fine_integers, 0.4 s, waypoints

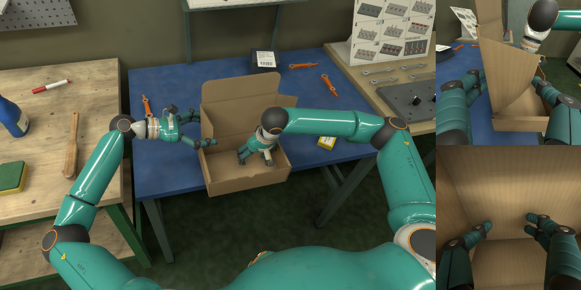R 520 -79 872, 22 4 -97, -3 100 4, 56, tips 0 -37 146, 12 37 147, -12 35 146. L 549 69 1013, 1 -97 -25, -100 -1 -1, 68, tips 0 48 145, 12 -37 147, -12 -37 146. Base. Camera 24 181 1608, 60 -17 -78, -23 -97 3
51977,-7937,87165,-419,29140,615,5563,0,-3654,14578,1151,3722,14700,-1152,3515,14630,54892,6863,101316,13958,-13933,10878,6777,0,4783,14525,1151,-3722,14672,-1152,-3685,14644,0,0,0

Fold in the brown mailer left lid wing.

52003,-8212,85928,-436,29251,555,6836,0,-4451,14593,1151,4522,14800,-1151,3548,14634,54253,14789,101035,14006,-13917,10847,1860,0,1701,14015,1152,-1501,14179,-1152,-1391,14139,-4,-7,4
